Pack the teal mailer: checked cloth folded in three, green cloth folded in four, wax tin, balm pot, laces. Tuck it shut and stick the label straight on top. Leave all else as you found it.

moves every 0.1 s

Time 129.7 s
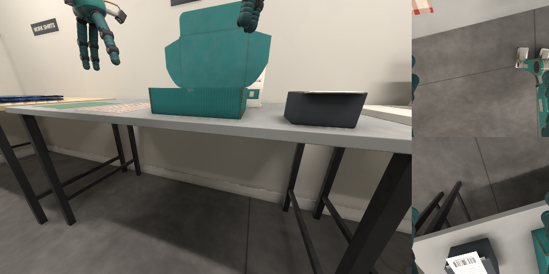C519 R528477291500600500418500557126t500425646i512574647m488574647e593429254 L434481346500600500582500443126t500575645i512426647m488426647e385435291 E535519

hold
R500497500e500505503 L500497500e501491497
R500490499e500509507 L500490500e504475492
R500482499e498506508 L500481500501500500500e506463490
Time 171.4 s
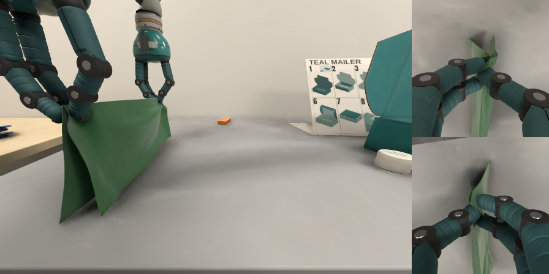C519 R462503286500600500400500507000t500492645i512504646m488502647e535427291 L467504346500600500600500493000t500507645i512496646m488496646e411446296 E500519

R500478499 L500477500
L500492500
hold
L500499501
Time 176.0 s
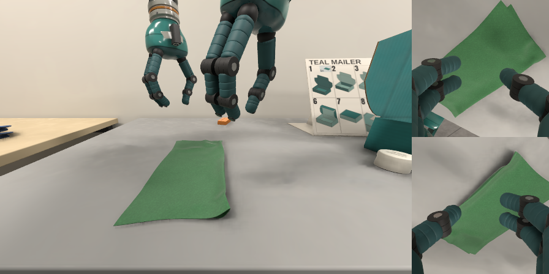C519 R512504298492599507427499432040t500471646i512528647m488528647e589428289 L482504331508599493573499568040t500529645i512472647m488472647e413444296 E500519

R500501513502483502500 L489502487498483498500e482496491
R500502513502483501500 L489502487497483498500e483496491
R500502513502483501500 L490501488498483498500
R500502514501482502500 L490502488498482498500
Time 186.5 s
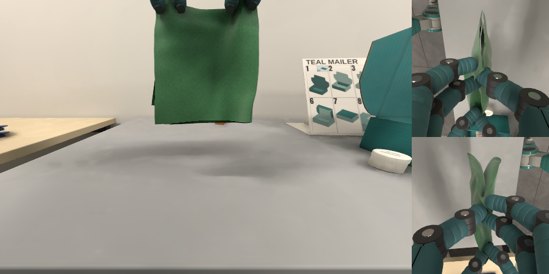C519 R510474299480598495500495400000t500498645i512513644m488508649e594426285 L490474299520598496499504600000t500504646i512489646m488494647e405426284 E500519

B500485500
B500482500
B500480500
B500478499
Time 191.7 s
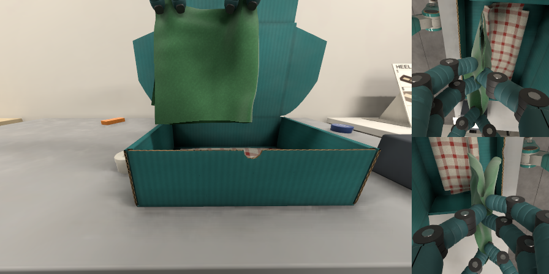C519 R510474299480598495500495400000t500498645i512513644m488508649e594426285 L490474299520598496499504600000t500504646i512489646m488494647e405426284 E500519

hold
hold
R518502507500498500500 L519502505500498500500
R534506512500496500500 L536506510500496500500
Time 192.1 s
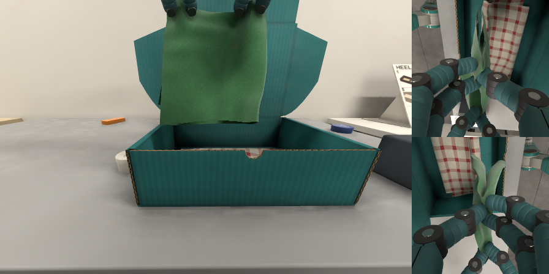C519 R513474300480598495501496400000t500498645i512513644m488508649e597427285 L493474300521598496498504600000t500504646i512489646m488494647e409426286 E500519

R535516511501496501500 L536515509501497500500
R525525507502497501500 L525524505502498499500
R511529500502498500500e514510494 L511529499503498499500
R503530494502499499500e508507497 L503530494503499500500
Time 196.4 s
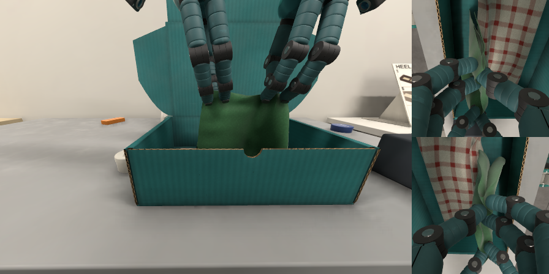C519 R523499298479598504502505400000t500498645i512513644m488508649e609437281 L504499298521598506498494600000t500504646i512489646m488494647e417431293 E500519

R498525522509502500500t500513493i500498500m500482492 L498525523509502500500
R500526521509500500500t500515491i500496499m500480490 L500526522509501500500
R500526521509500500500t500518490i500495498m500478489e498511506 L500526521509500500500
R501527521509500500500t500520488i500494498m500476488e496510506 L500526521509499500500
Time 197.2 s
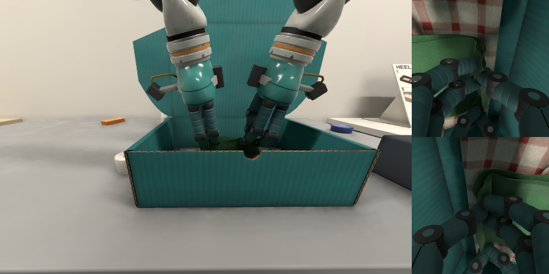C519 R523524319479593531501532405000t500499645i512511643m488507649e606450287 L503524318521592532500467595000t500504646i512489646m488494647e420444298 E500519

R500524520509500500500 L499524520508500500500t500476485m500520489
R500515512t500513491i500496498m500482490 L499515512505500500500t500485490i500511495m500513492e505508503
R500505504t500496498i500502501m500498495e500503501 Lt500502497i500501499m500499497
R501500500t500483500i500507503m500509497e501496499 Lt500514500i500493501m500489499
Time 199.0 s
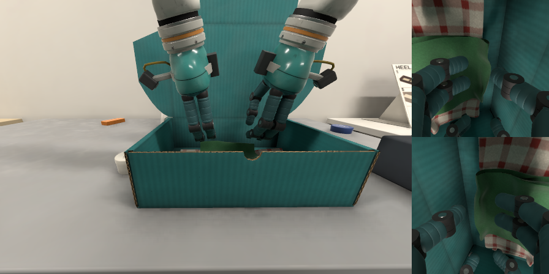C519 R525517319479590537501539408030t500476645i512523647m488522646e609447284 L501518319521590538500462592022t500519646i512479647m488482646e418440296 E500519

R513459492499505501500t500474500i500525500m500526500 L489458489498499501500t500507500i500495499m500493500
R522464494498509503500t500477500i500523500m500523500 L480462490496499502500m500493500
R532477496498513504500t500485500 L468472489494500503500e470484479
R539491499499516504500e526496467 L458483488493500504500e465490476
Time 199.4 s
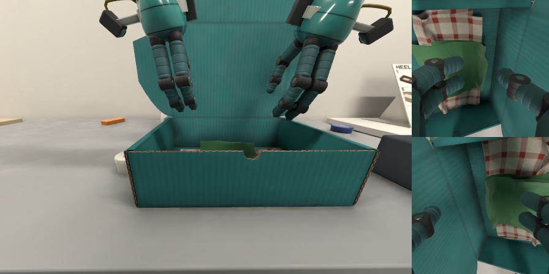C519 R536502316481590539485537408085t500448646i512550647m488550647e617440273 L490500313518593532500467595034t500526646i512475646m488475647e408431289 E500519

R542497500499517504500 L453489489492499504500e462497475
R542497500498517504500 L453490489492499504500e464499474
R543498500498517504500 L453490489492499505500e466500473
R543497500498517504500 L453490489491499505500e468502472
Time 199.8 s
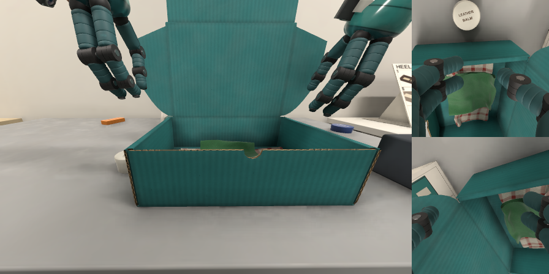C519 R555500317485590541459533415088t500447646i512552647m488551646e628440258 L469495308511597521501478598035t500526646i512475646m488475647e392430277 E500519

R542497500499517504500 L453491488491499504500e470504471
R542498501499517504500 L452491489492499504500e472505470
R541499504498517504500 L452491489492499505500e476504471
R539500507498517504500 L453491489491499505500
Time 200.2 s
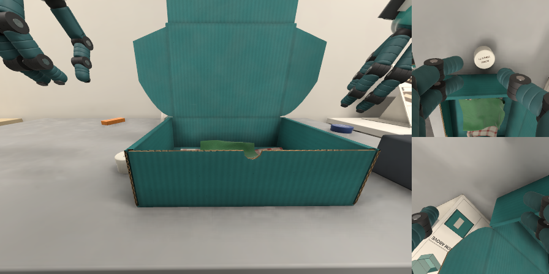C519 R573500318490590542437527428088t500447646i512552647m488551646e634442243 L447492303505599509500491600035t500526646i512475646m488475647e379432263 E500519

R537502512498517504500 L454490490492500505500
R534504516498517504500 L456492490492500504500
R531505522499517504500 L473495494495499503500
R530506526499517504500 L491498498
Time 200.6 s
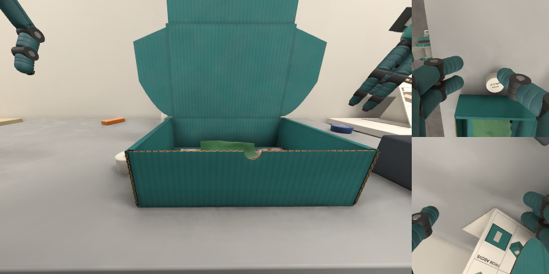C519 R586501325494590542421522443088t500447646i512552647m488551646e635443240 L433489299501600500500500600035t500526646i512475646m488475647e373435253 E500519

R529509529499518504500
R528509531499518503500
R527509531499517503500
R527508531499517504500
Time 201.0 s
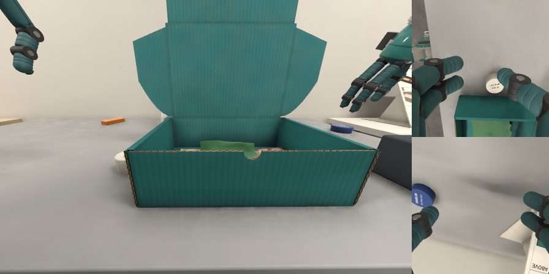C519 R599505338500591541407515466088t500447646i512552647m488551646e633444248 L433489299500600500500500600035t500526646i512475646m488475647e373435253 E500519

R527509531499517504500
R527509531499517504500
R527509531499517504500
R527508531499517504500e488503525
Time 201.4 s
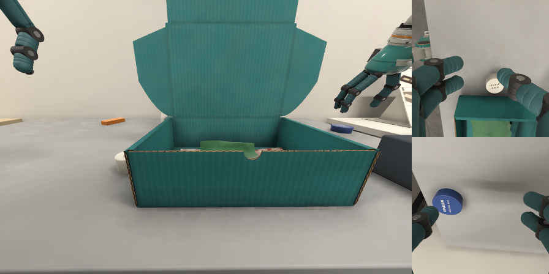C519 R612509353504593537400507494088t500447646i512552647m488551646e629447258 L433489299500600500500500600035t500526646i512475646m488475647e373435254 E500519

R527508531499517504500
R527507531500517504500
R528509531499517504500
R526509529499516503500
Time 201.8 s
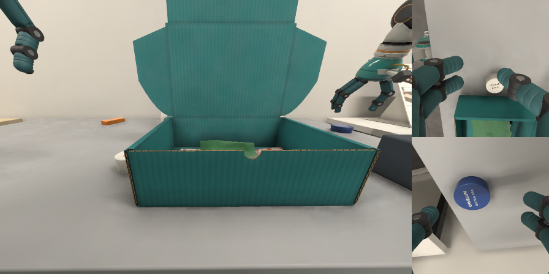C519 R623512365507594534401501516088t500447646i512552647m488551646e622450271 L433489299500600500500500600035t500526646i512475646m488475647e373435254 E500519

R516505518500510501500
hold
R501499500
R500500500500500500500
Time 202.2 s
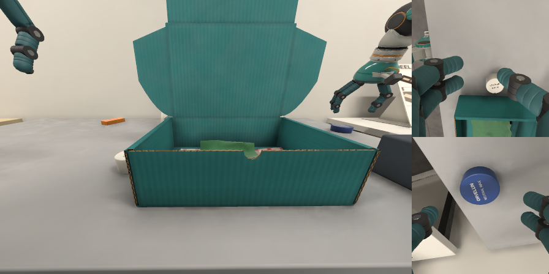C519 R627514370509594533403500525088t500447646i512552647m488551646e619452276 L433489299500600500500500600035t500526646i512475646m488475647e373435254 E500519

hold
hold
R501518505
R503535510
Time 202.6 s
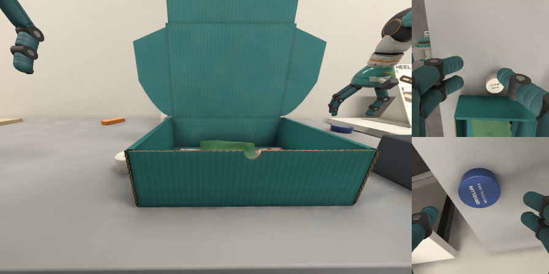C519 R627519372508594533403500525088t500447646i512552647m488551646e618454277 L433489299500600500500500600035t500526646i512475646m488475647e373435254 E500519

R504534510
R503523507
R502518506
R501517506
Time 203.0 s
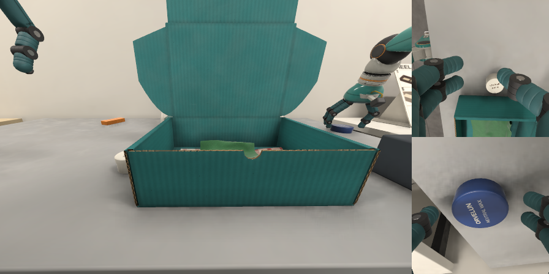C519 R629530375508594533403500525088t500447646i512552647m488551646e614461282 L433489299500600500500500600035t500526646i512475646m488475647e373435254 E500519

R501510504
hold
R500500500 L500500500
Rt500506500i500496500m500495500
Rt500514500i500488500m500487500
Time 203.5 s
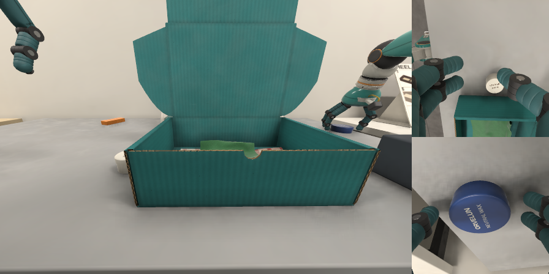C519 R629532376508594533403500525086t500448646i512551647m488551646e613463283 L433489299500600500500500600035t500526646i512475646m488475647e373435254 E500519

hold
Rt500508500i500488500m500488500
Rt500503500i500488500m500489500
Rt500502500i500495500m500495500
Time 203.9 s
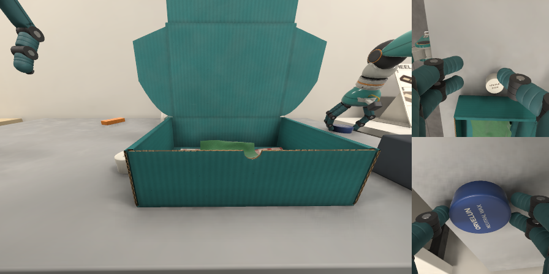C519 R629532376508594533403500525060t500460646i512537647m488537646e613463283 L433489299500600500500500600035t500526646i512475646m488475647e373435254 E500519

Rt500504500i500495500m500500501
Rt500503500i500499500m500499500
Rt500508499i500495499m500494499
Rt500512498i500491498m500489498
R500498500t500513497i500490498m500489498
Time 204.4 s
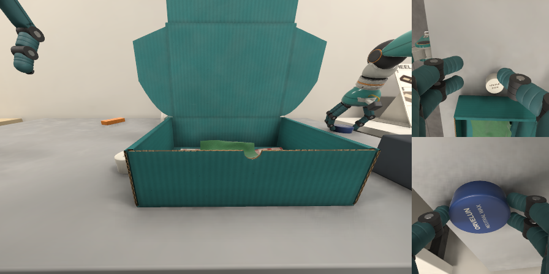C519 R629532376508594533403500525056t500461646i512534646m488535647e613463283 L433489299500600500500500600035t500526646i512475646m488475647e373435254 E500519

R500489500t500514497i500489498m500488498
R500478500m500488498e501486496
R500470498i500489498e503482494
R499466496e504481494
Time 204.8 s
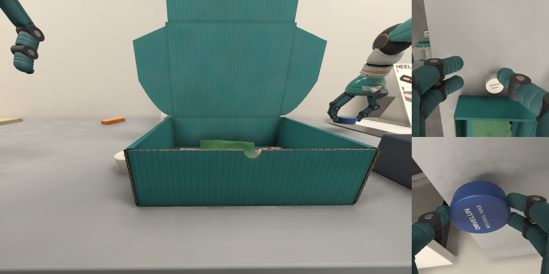C519 R629523375509594533403500525056t500462645i512534646m488535647e614458282 L433488299500600500500500600035t500526646i512475646m488475647e373435254 E500519

R498463494
R498464494
R499478496
R500492499
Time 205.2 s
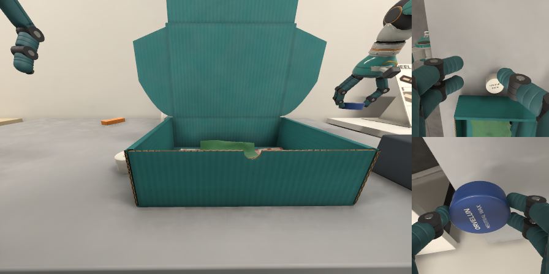C519 R628510373509594533403500525056t500462645i512534646m488535647e616452279 L433489299500600500500500600035t500526646i512475646m488475647e373435254 E500519

hold
R500500500
hold
R498499497 L497500498
R487495485500501500500 L481498491
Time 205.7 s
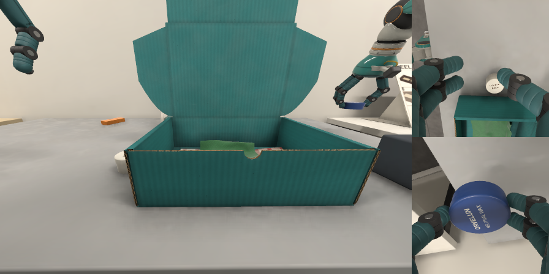C519 R628509373509594533403500525056t500462645i512534646m488535647e616451279 L432489299500600500500500600035t500526646i512475646m488475647e372435253 E500519

R475490471500503500500 L465495483
R469486463501504500500 L456494477500501500500
R468487461500504500500 L456495478
R468489462499504500500 L473497487
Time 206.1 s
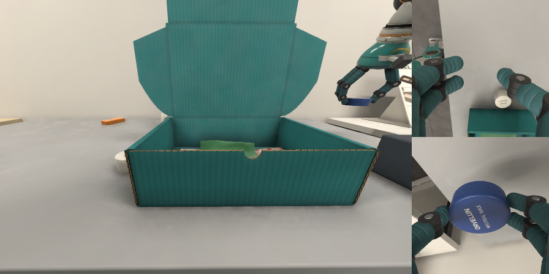C519 R616504358511594533405500530056t500462645i512534646m488535647e625445265 L415486291500600501501499600035t500526646i512475646m488475647e365441235 E500519

R468489463499503501500 L491499496499500500500
R469488463500503501500e509490477
R470488464500504500500
R480492476
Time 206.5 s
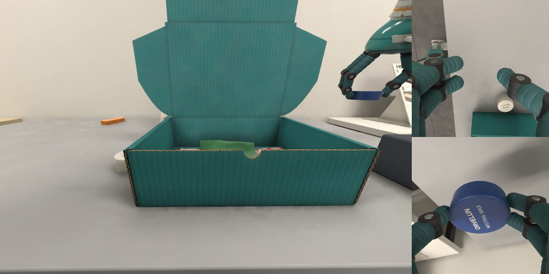C519 R602499342513593533406500535056t500462645i512534646m488535647e629441255 L412486290500600500501500600035t500526646i512475646m488475647e365441233 E500519

R492497491 L500500500
hold
R500501501499500501500
hold
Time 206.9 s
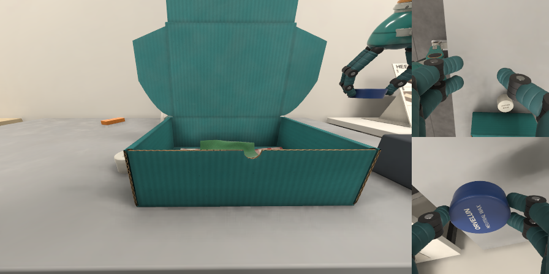C519 R600499339513594532407500536056t500462645i512534646m488535647e629441255 L412486290500600500500500600035t500526646i512475646m488475647e365441233 E500519

hold
B499502495
B498507487
B496513476
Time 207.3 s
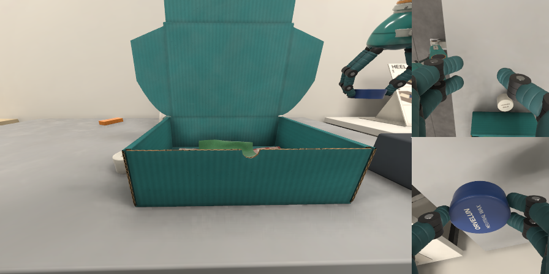C519 R600499339512594532407500536056t500462645i512534646m488535647e629441254 L412486290500600500500500600035t500526646i512475646m488475647e364441234 E500519

B494518467
B492522458
B492527450
B491530443
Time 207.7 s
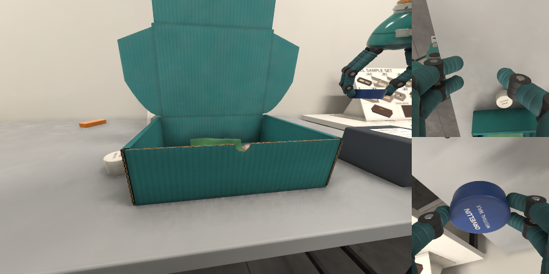C519 R600499339512594532407500536056t500462645i512534646m488535647e629441255 L412486290500600500500500600035t500526646i512475646m488475647e364441233 E500519

B490533438
R499499500 B490535435
B490537433
B489537432
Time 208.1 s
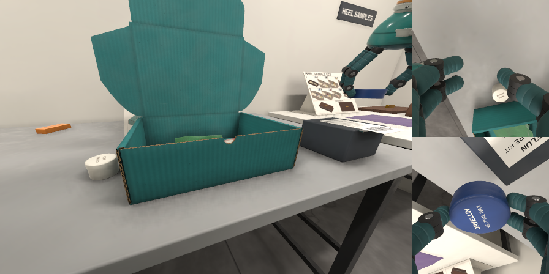C519 R600499339512594532407500536056t500462645i512534646m488535647e629441255 L412486290500600500500500600035t500526646i512475646m488475647e365441233 E500519

B489536432
B490535435
B491533439
B491529445
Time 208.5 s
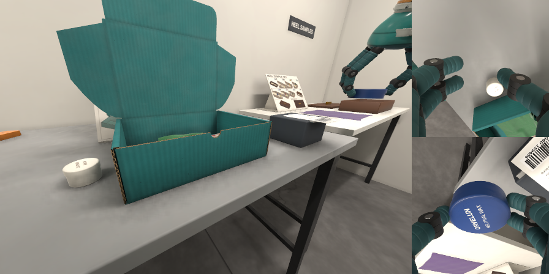C519 R600498339512594532407500536056t500462645i512534646m488535647e629441255 L412486290500600500500500600035t500526646i512475646m488475647e365441233 E500519

B492526451
B493522459
B495517468
B496511478
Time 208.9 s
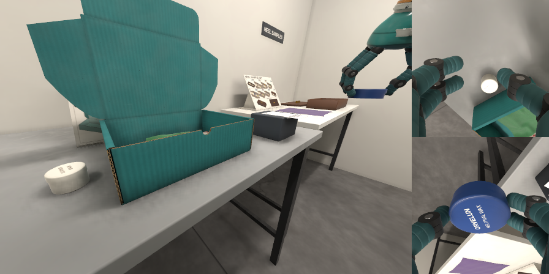C519 R600498339512594532407500536056t500462645i512534646m488535647e629441253 L412486290500600500500500600035t500526646i512475646m488475647e364441234 E500519

B498506488
hold
hold
hold
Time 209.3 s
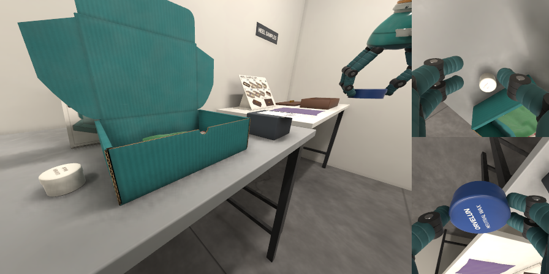C519 R600499339512594532407500536056t500462645i512534646m488535647e629441255 L412486290500600500501500600035t500526646i512475646m488475647e365441233 E500519

hold
hold
R487497500
R475495500
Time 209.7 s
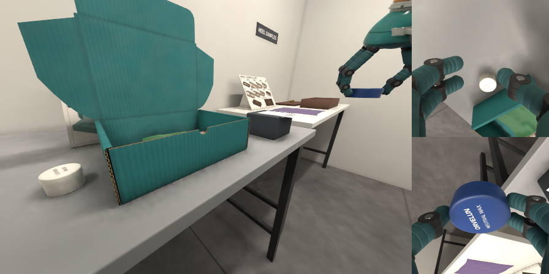C519 R596498339512594532407500536056t500462645i512534646m488535647e629441256 L412486290500600500500500600035t500526646i512475646m488475647e365441233 E500519

R470494500500501500500
R468493500
R461491500500501500500
R452489500500501500500
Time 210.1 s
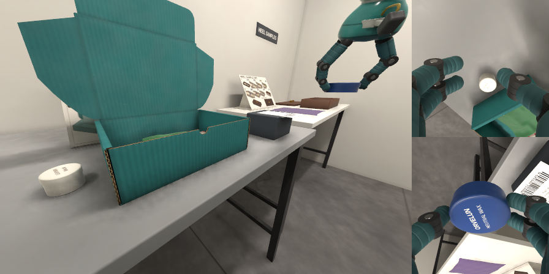C519 R583495339513594532407500537056t500462645i512534646m488535647e624440263 L412486290500600500500500600035t500526646i512475646m488475647e365441233 E500519

R448488501500502500500e476488528
R448489502
R448489502500501500500
R449492501500502501500
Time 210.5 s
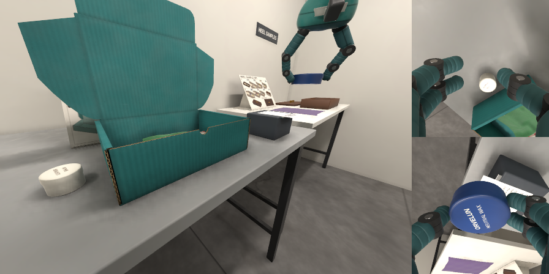C519 R561490340514594532408500539056t500462645i512534646m488535647e613435276 L412486290500600500500500600035t500526646i512475646m488475647e365441233 E500519

R448495501500502501500
R447498501e461492526
R447503501500501500500e459493524
R447507501500502500500
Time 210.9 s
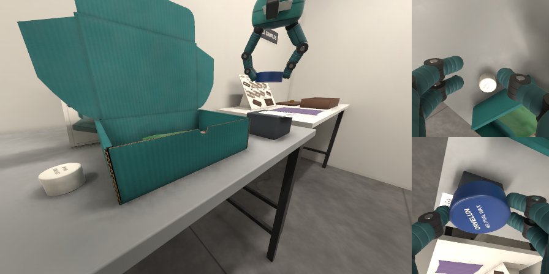C519 R537489340514594531409500541056t500462645i512534646m488535647e596432288 L412486290500600500500500600035t500526646i512475646m488475647e365441233 E500519

R449510501
R448512501501501500500
R448513501501502501500e454503516
R449513501
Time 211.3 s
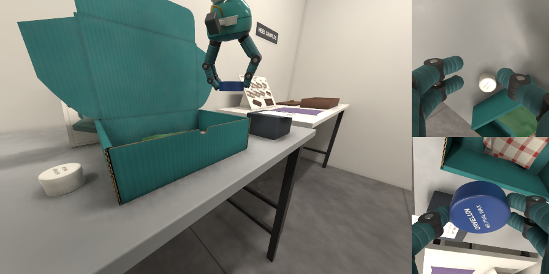C519 R515495340515594531410500544056t500462645i512534646m488535647e576434296 L412486290500600500500500600035t500526646i512475646m488475647e365441233 E500519

R451516501500501500500
R455522501500501500500
R468531501
R482539501e481519506
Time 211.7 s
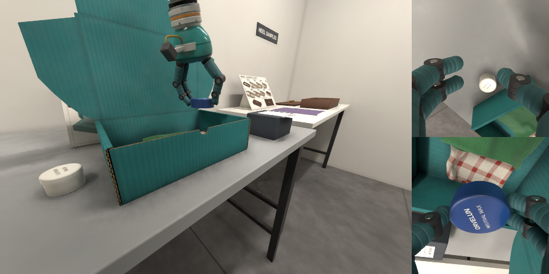C519 R496505340516594530411500546056t500462645i512534646m488535647e558440300 L412486290500600500500500600035t500526646i512475646m488475647e365441233 E500519

R494540502e490519505
R500536503e498517504
R503530504
R504525505
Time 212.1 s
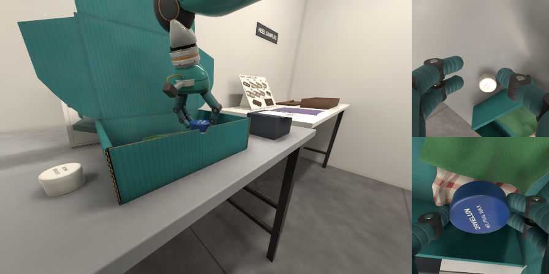C519 R495522342515594530411500546056t500462645i512534646m488535647e556448302 L412486290500600500501500600035t500526646i512475646m488475647e365441233 E500519

R504522507
R504522506t500510499i500492499m500490498
R502513504500501500500t500503500i500497500m500497500
Rt500499500i500501500m500501500
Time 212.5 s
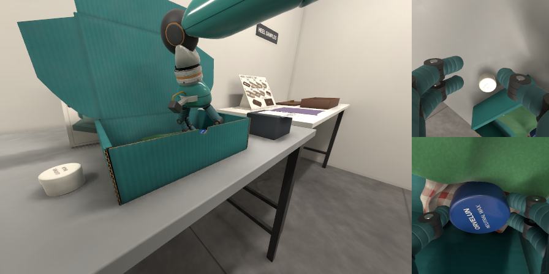C519 R496529344516594530411500546057t500461646i512534647m488535647e556453303 L412486290500600500500500600035t500526646i512475646m488475647e365441233 E500519

Rt500498500i500502500m500502500
Rt500497500i500504500m500504500
R500500500t500496500i500504500m500504500
Rt500494500i500509500m500509500
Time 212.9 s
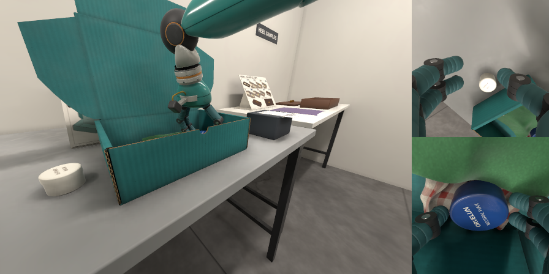C519 R496529344516594530411500546064t500457646i512538647m488539647e555453303 L412486290500600500500500600035t500526646i512475646m488475647e365441233 E500519

Ri500508500
hold
hold
hold
hold
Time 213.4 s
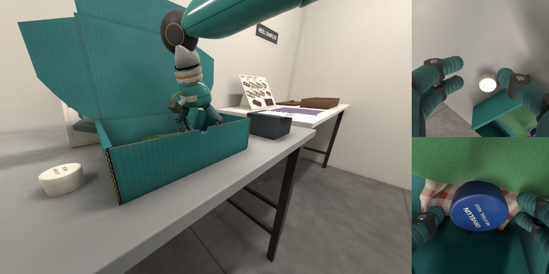C519 R496529344516594530411500546075t500453645i512545647m488545647e555453303 L412486290500600500500500600035t500526646i512475646m488475647e365441233 E500519

R498482495 L483502505501507502500t500508500i500492500m500492500
R495464491t500501500i500499500m500499500 L466504510502514503500t500515500i500485500m500485500
R495455491t500505500i500497500m500497500e500473495 L460505510503516503500
R495455492t500501500i500499500m500499500e499473494 L460506510504516504500i500491500m500491500
